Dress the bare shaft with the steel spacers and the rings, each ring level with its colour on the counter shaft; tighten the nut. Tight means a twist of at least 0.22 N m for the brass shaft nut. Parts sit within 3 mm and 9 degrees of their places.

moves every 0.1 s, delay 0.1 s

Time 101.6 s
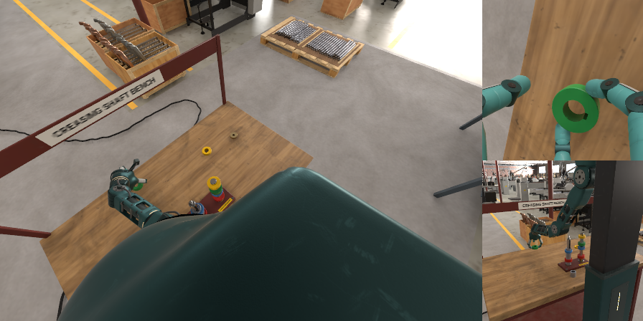C561 R371691329478592533551539424065t500452653i532519654m468519654e448628265

hold
R505495504499502500500
R512489510498504500500
R522481517497506500500
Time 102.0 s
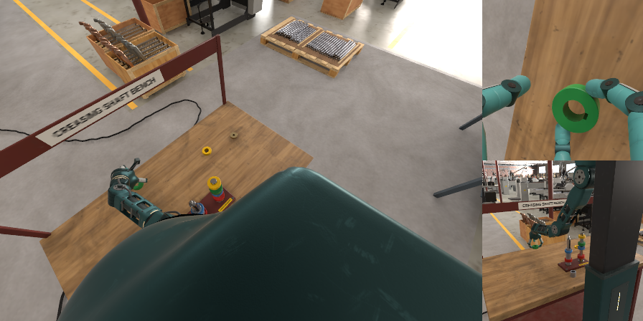C561 R372689331478592532549539422065t500452653i532519654m468519654e449628265

R530474523496508501500
R536468527495510501500
R540466529494511501500
R542464529493512501500
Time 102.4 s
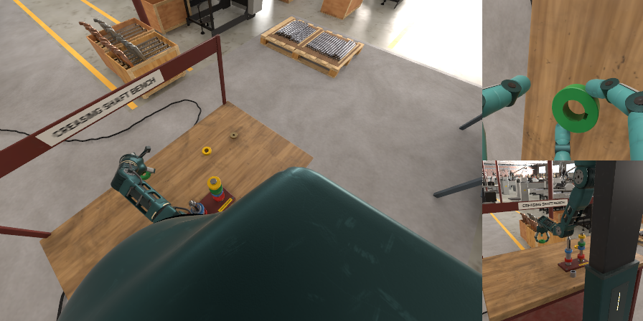C561 R386678340481594529539534414065t500452653i532519654m468519654e455631268

R542464528494513501500
R542464527495514501500
R543464525497515500500
R544464524500516498500
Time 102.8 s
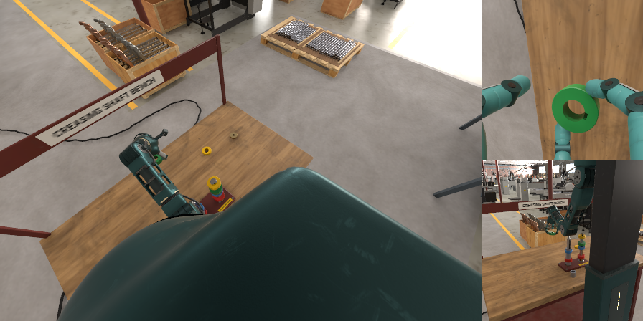C561 R406660353484596524518527405065t500452653i532519654m468519654e460630275

R544464523503517497500
R544464522507516496500
R544465522509515494500
R541469520508512494500
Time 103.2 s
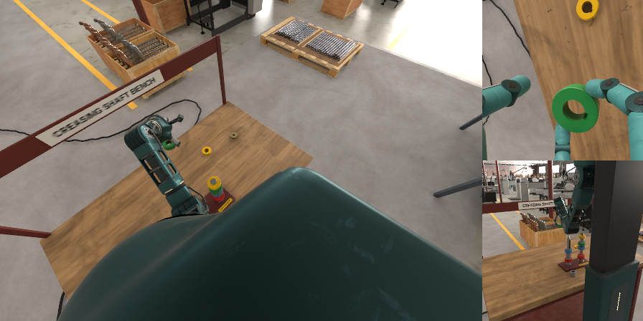C561 R423647362494594533500533406065t500452653i532519654m468519654e461629279

R535472518506509496500
R526479514504505497500
R518486509502503498500
R509494504
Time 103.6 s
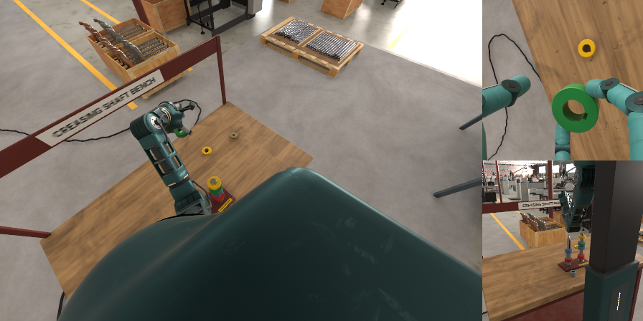C561 R437636369503592540491540409065t500452653i532519654m468519654e463627283

hold
hold
hold
B500500503
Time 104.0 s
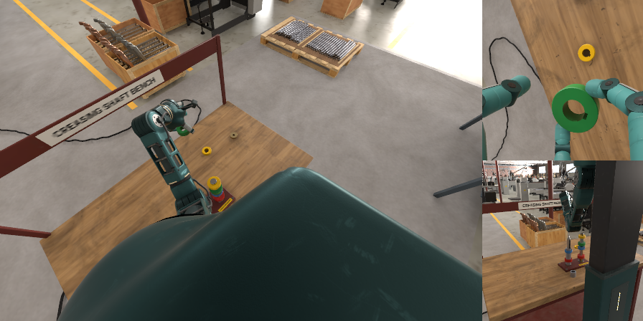C561 R439635370504591540490540409065t500452653i532519654m468519654e464627284

B500500512
B500500526
R498500499 B500500541
B500500553
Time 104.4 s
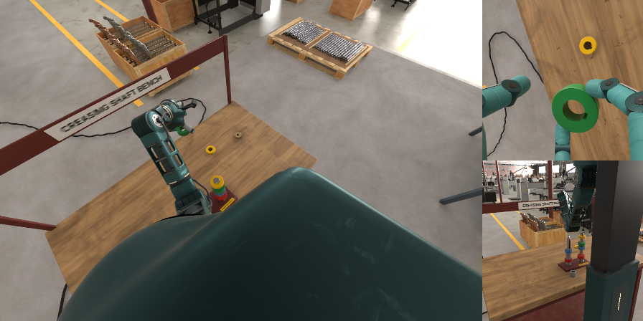C561 R438635370504591540490540409065t500452653i532519654m468519654e464627284

B500500561
R499499499 B500500568
B500500574
B500500575
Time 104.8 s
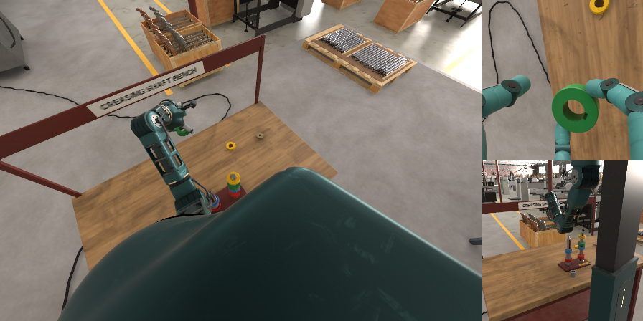C561 R438635370504591540490540409065t500452653i532519654m468519654e465627285

B500500574
B500500571
B500500566
B500500557
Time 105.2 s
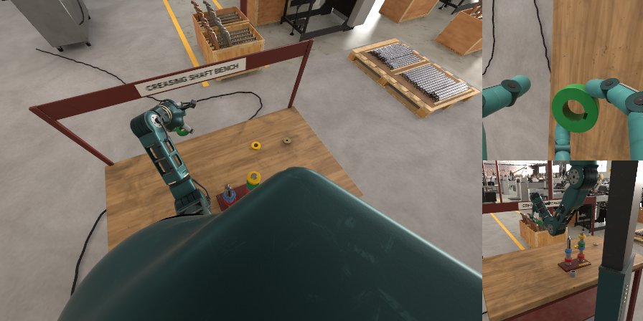C561 R438635370504591540490541409065t500452653i532519654m468519654e465627285

R501500500 B500500546
B500500533
B500500520
R502500501
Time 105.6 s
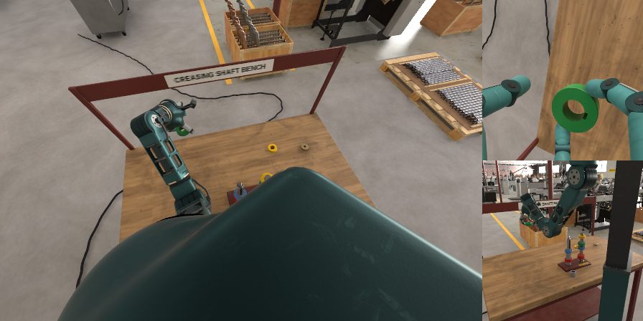C561 R438635370504591540490541409065t500452653i532519654m468519654e464627284

B493500501
B482500501
B471500502
B461500503
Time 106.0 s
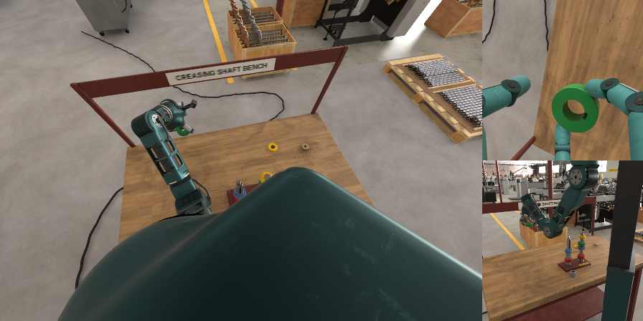C561 R439636369504592540491540409065t500452653i532519654m468519654e465626282

B452500504
B444500506
B439500507
B435499507
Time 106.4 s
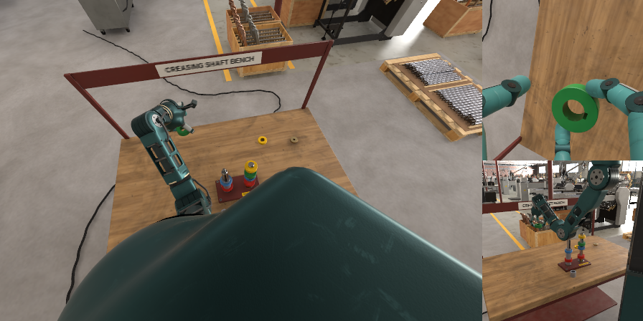C561 R438635370504591540490540409065t500452653i532519654m468519654e461627286

B433499507
R501499499 B433500506
B436500505
B440500507
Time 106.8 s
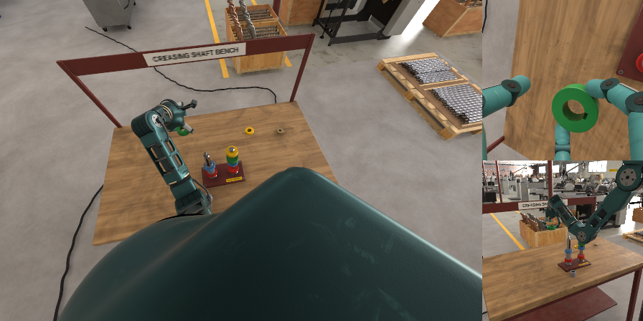C561 R438635370504591540490541409065t500452653i532519654m468519654e461627286

B446500506
B453500505
B462500504
B473500503
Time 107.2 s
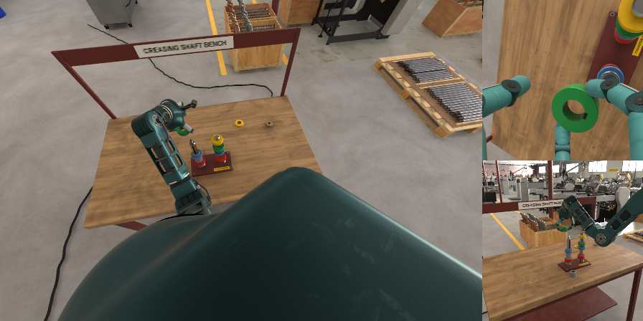C561 R438635370504591541490541409065t500452653i532519654m468519654e461627285

B484500502
hold
hold
hold
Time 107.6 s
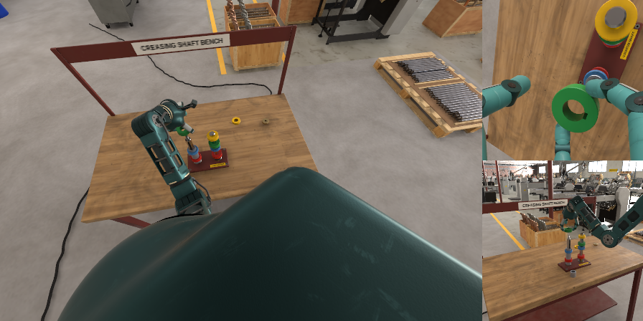C561 R438635370503591541490541409065t500452653i532519654m468519654e463627284

hold
hold
hold
hold
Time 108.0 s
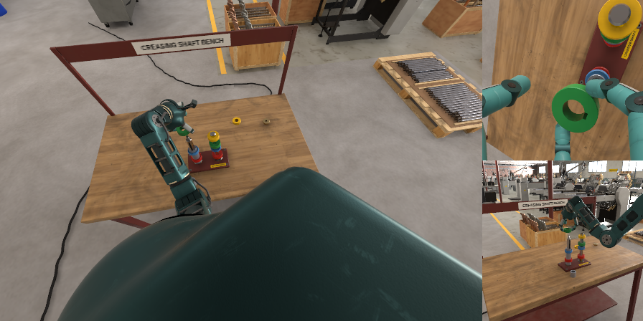C561 R438635370504591540490541409065t500452653i532519654m468519654e463627284

hold
hold
hold
R501500499
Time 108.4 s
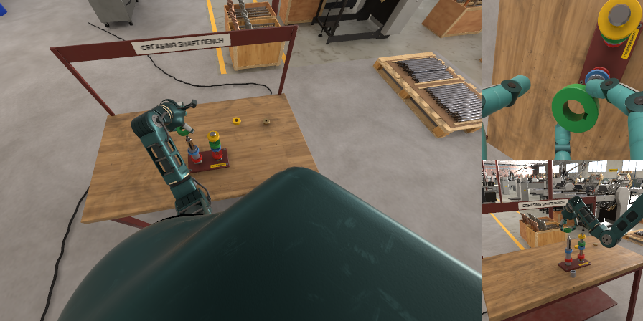C561 R438636370504591540490540409065t500452653i532519654m468519654e464627283

R503504495501500499500
R505510493
R504516494501500499500
R502519497
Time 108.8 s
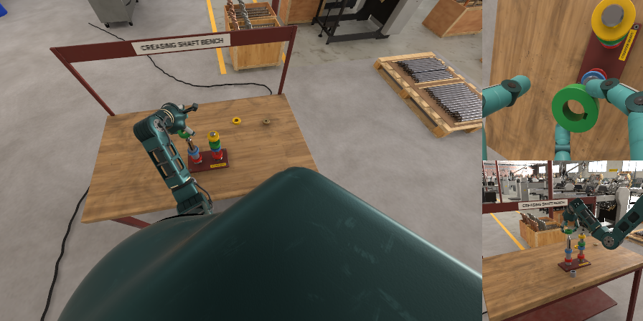C561 R440638368505591541491542409065t500452653i532519654m468519654e464628281

R501519499
R500517500
R500514500
R500511500
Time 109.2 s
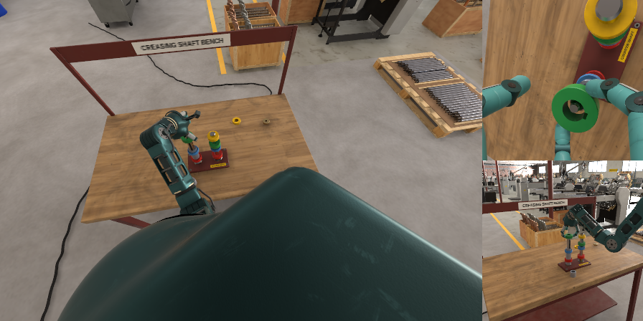C561 R440646368505591542491542410065t500452653i532519654m468519654e467631278

R500509500
R500508500
hold
R500501500
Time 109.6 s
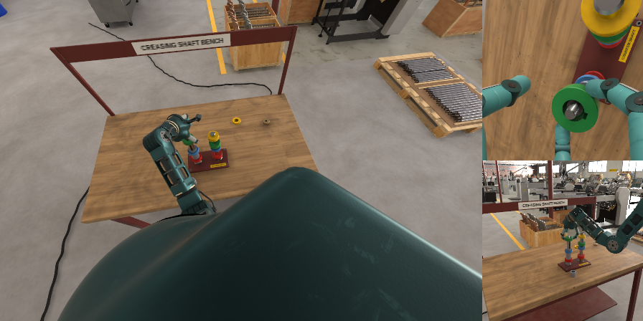C561 R440650368505591542491542410065t500452653i532519654m468519654e468632276

hold
hold
R500506501494499500500
R500514502488500501500
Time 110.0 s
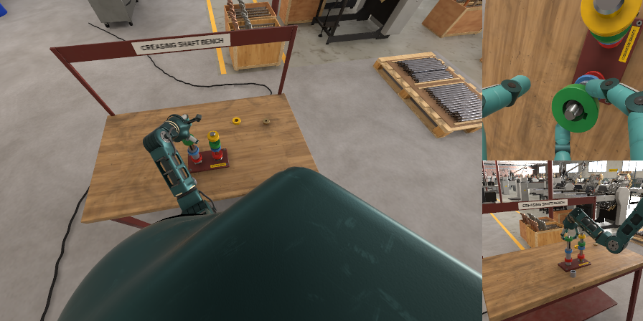C561 R440651368505592539491539408065t500452653i532519654m468519654e467631278

R501523504480500502500
R501527505476500503500
R500523505478500503500
R501517503483500502500
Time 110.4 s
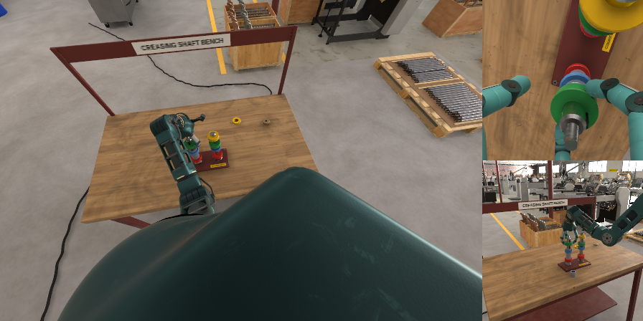C561 R440661368502599512490512401065t500452653i532519654m468519654e466626286

R501513502491500501500
R500510500497500500500
R500505500
R500502500
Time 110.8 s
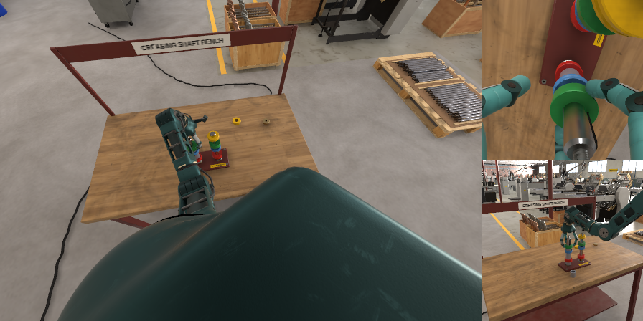C561 R440666369501600500490500400065t500452653i532519654m468518653e465621293

hold
hold
R500497500i497498499m503498499
R500492500i499499500m501499500
R500482500501501500500i501500500m501500500
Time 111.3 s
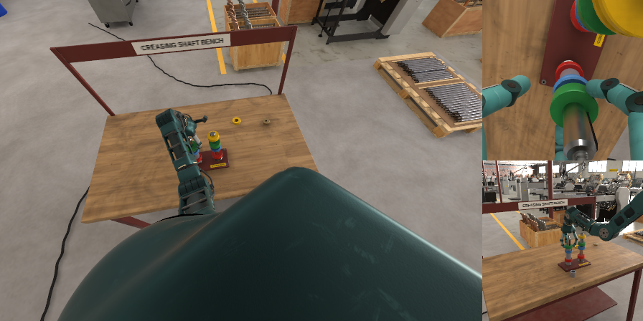C561 R440665369501600500490500400065t500452653i532519654m468519653e465621292

R501470498502501501500t500498500m499500500
R501459492504502501500t500497500i501501500m499501500
R502454485506503501500t500496500i502501500m498501500
R503461477507504501500t500499500i503502499m497502499
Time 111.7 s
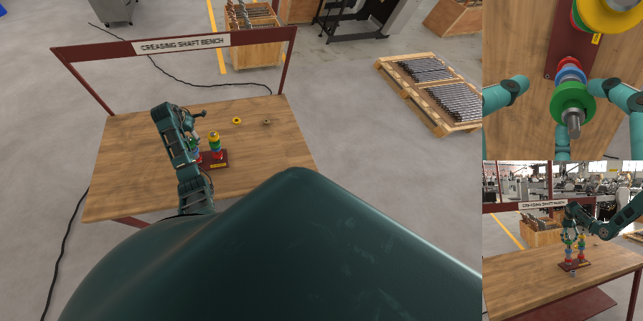C561 R440654367500600504488504401068t500451653i534520654m466520654e465621292

R504472470506506502500t500501500i506503499m494503499
R504488464505507502500t500503500
R503502461504508502500t500504500i503501500m497502500
R501519462504510501500t500504500
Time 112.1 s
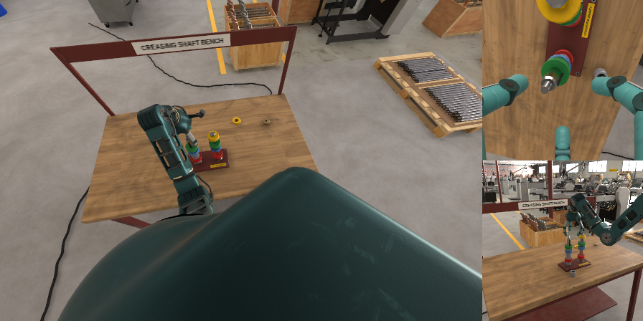C561 R442641356498599514480514403076t500450653i539522653m461522653e465627285

R497533465505510498500t500503500
R493547472507509495500
R491557478509508492500m501500500
R491562485509507492500
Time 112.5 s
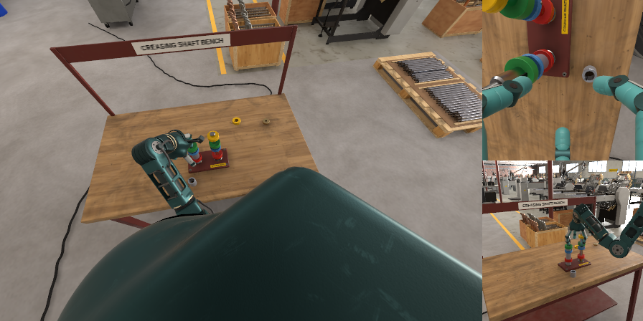C561 R441654342503597523467523408075t500454653i540523653m460523653e469636268

R492563490508505493500
R494560494507503495500
R496552496505502497500
R498539498503501499500
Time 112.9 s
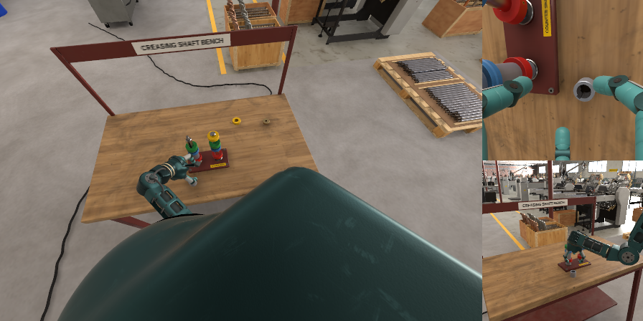C561 R438680337515593534463538415075t500454653i540523653m461523653e472639258

R499525499
R500512500i499500499m500500499
R500503500
hold
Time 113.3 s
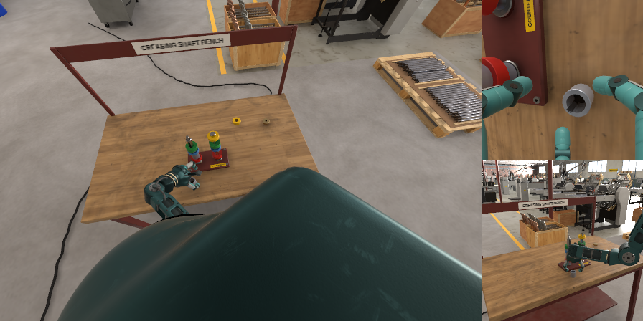C561 R438692337517591537463541417074t500454653i539523653m461523653e471639258

hold
R500506500500504500500t500503500i498499500m502499500
R500511500501508500500t500505500i496498500m504498500
R500513501501508500500t500505500
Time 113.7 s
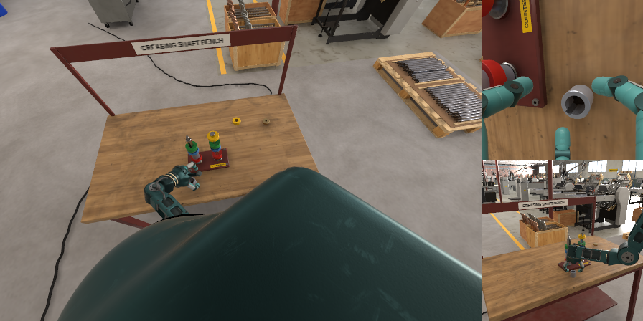C561 R438694337518591536459541418071t500456653i538522652m462522652e470638258

R500512501500505500500t500504500i496498500m504498500
R500508500500503500500t500506499i493496499m507496499
R500502500500501500500t500501500i499499500m501499500
hold
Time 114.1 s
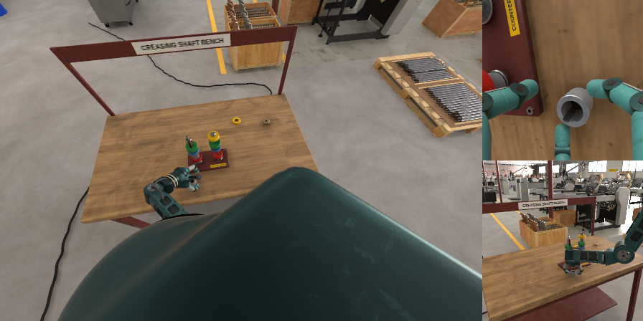C561 R438698337521591536454541422058t500463652i532519652m468519652e467637261

Rm498501501
Ri493496501m507496501
Ri493496501m507496501
Ri493496501m508496501
Ri492495500m508495500
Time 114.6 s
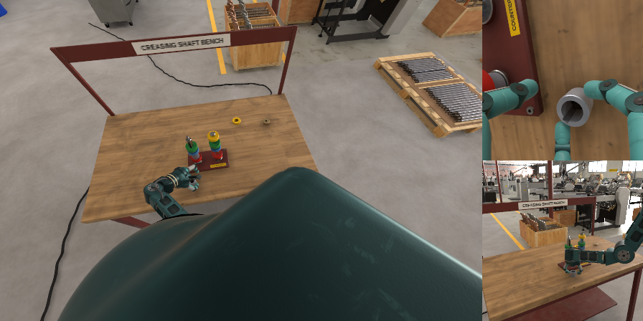C561 R438698337521591535454541421054t500461653i529517653m471517653e467637261

Ri493496499m509495499
Ri492495499m510494498
Ri489494497
Ri488493496
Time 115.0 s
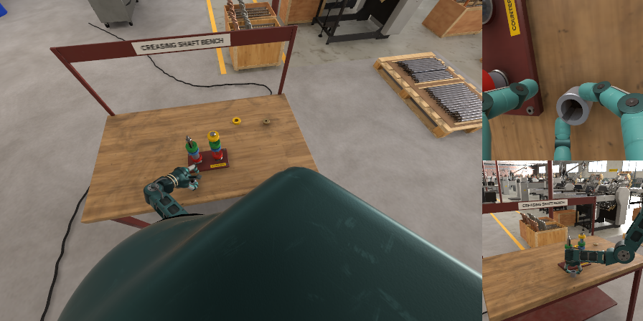C561 R438698337521591535454541421048t500461653i525515654m475514654e467637261

Ri487493495
Rm509495497
hold
hold
R500494500500501501500
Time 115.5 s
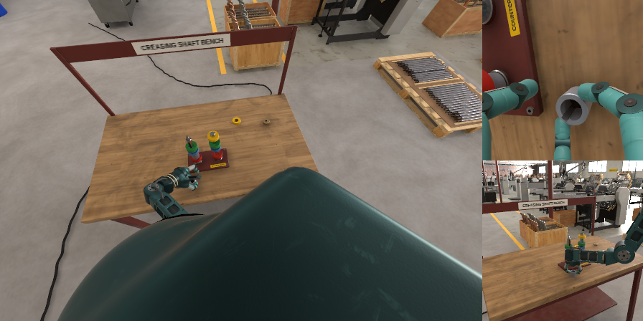C561 R438698337521591535454541421047t500461653i524514654m475515655e467637261

R500489501500504502500
R497489503501512507500
R492491505502520513500
R488492507502526516500
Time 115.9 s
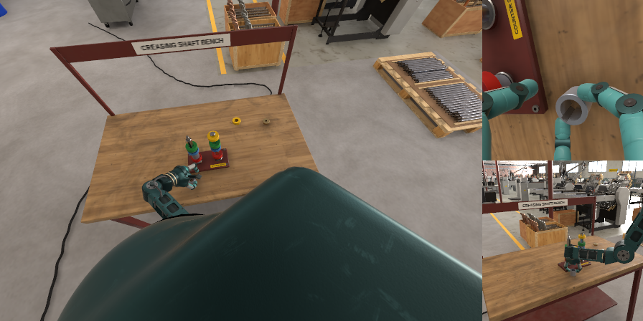C561 R438695337519592534445539426047t500461653i524514654m474515655e466637262

R485492509502527516500
R486494508502521513500
R490495505501514509500
R496497502500507504500
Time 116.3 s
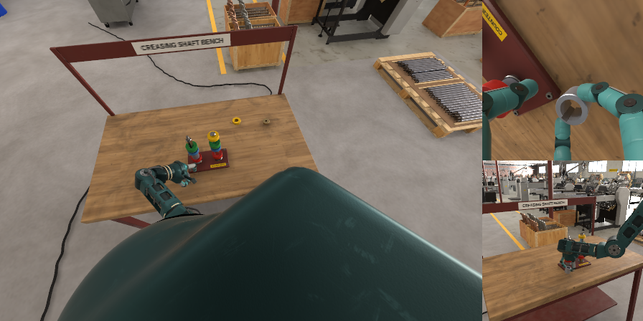C561 R432692340510594532416525452047t500461653i524514654m474515655e460632269

hold
hold
R499499500500500500500
hold
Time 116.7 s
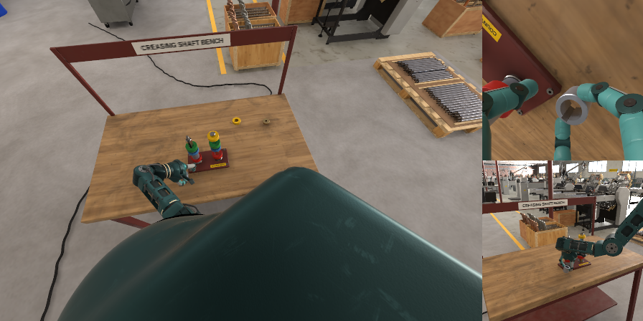C561 R431692341509594532412522458047t500461653i524514654m474515655e458631271

R499499500500501501500
R497498502500505503500
R493496504501510506500
R487494507501518511500
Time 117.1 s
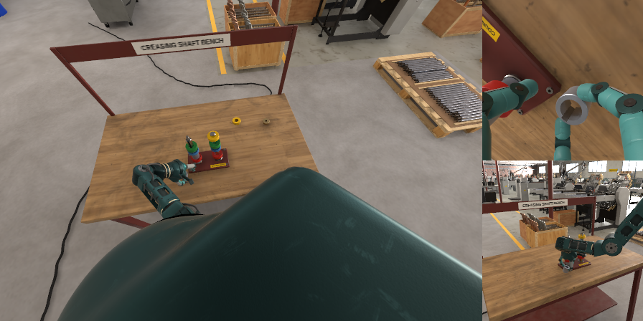C561 R430691341508595532410521461047t500461653i524514654m474515655e458630271

R482492510501525515500
R479490513500530517500
R478489514500532518500
R478487514499533519500
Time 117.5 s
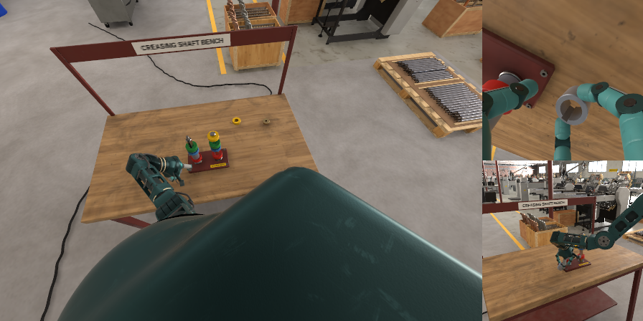C561 R421688346499595532400499500047t500461653i524514654m474515655e450620282

R479486513498534519500
R481485512497534519500
R483485512496534518500
R484484512495534518500
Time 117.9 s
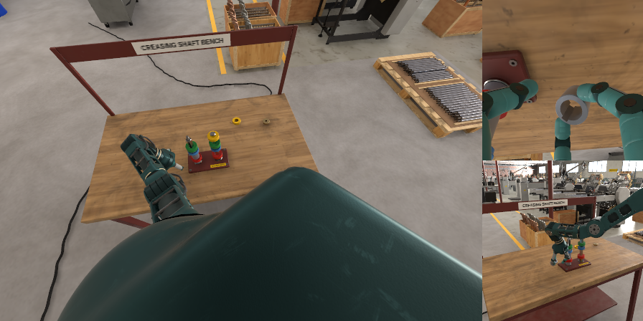C561 R413683351490594532413476543047t500461653i524514654m474515655e446612291

R486483511494534517500
R488482510493534517500
R489481509493535517500
R492480507492534516500
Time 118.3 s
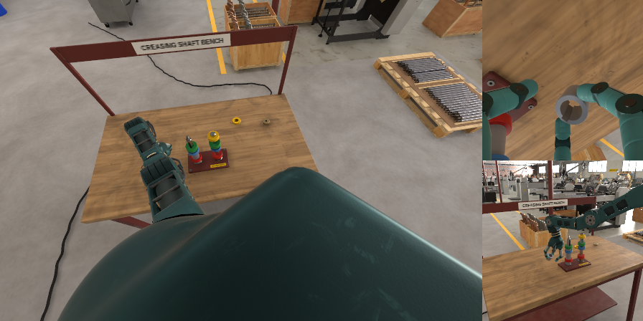C561 R406675356482593531460464584047t500461653i523514654m474515655e448604300

R494479506490534515500
R496478505489534515500
R498476505488534514500
R502475503487534513500
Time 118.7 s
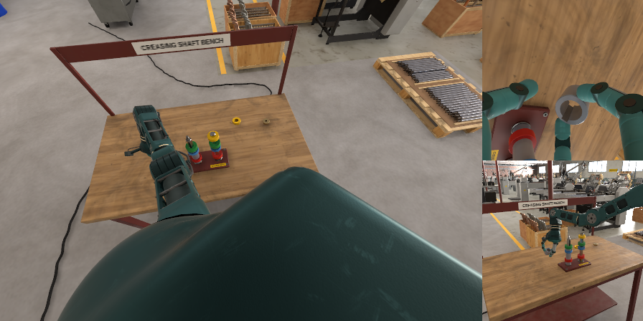C561 R403667358478593529508473596047t500461653i523513654m474515655e452604302

R504472502486534513500
R508470500484533511500
R513468500482533510500
R519466500481532509500
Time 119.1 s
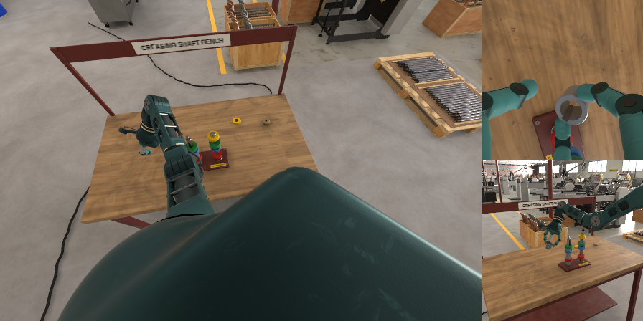C561 R405655359474594520557498582047t500461653i523513654m474515655e459608303

R526465499479531508500
R536466500478527507500
R546470501478522506500
R550478503482514506500
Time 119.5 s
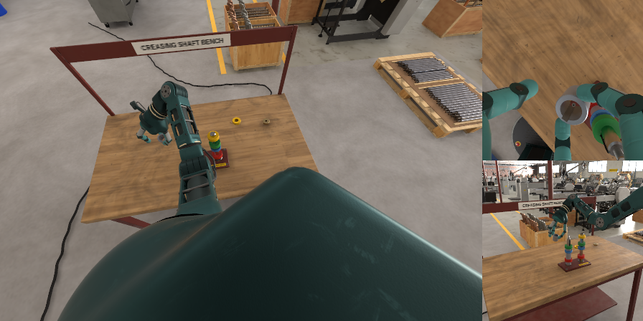C561 R416640358469595504585526545047t500461653i523513654m474515655e469611304

R548488504487508505500
R537496504492504504500
R524499503496501502500
R511500501499500501500
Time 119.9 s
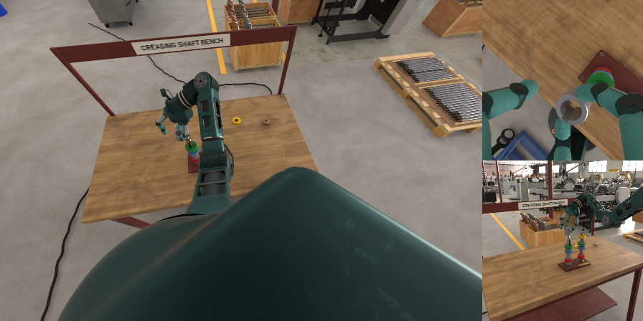C561 R436634360461591489588541524047t500461653i523513654m474515655e482610308

hold
hold
R499499500500500499500
hold
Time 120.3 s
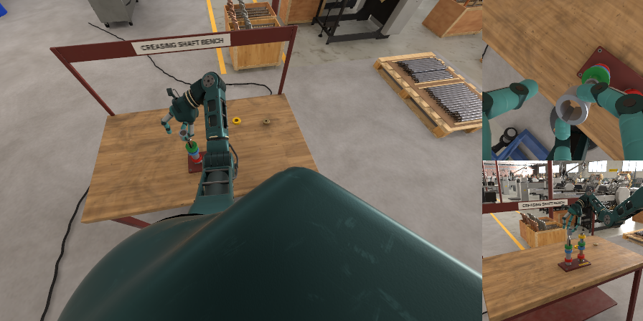C561 R438634360460591489588541524047t500461653i523513654m474515655e483610308

R500500501
R500501506499503499500
R499502512498506497500
R498507513497507497500
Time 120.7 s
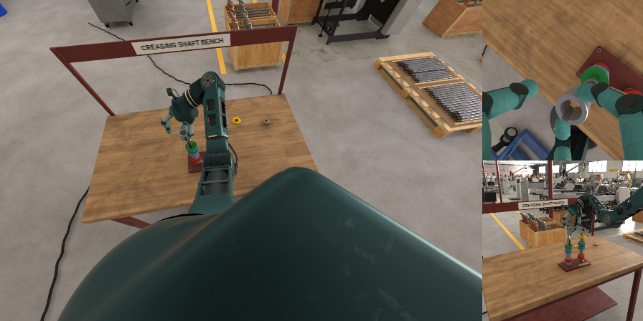C561 R438634361461591489589540523047t500461653i523513654m474515655e482609309

R499512509497506497500
R500515504499504498500
R500515501
R500513499
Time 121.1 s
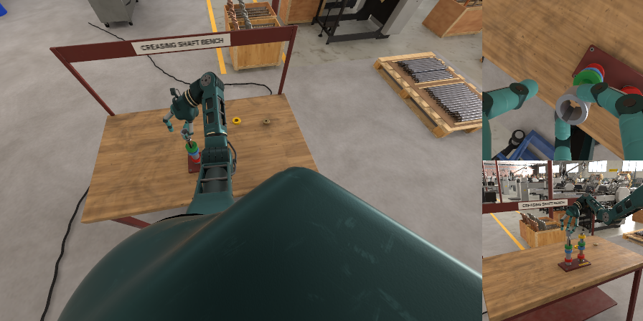C561 R437639365464593489592537513047t500461653i523513654m474515655e482608310

R500510500
R500508500
R501508500
R501510500
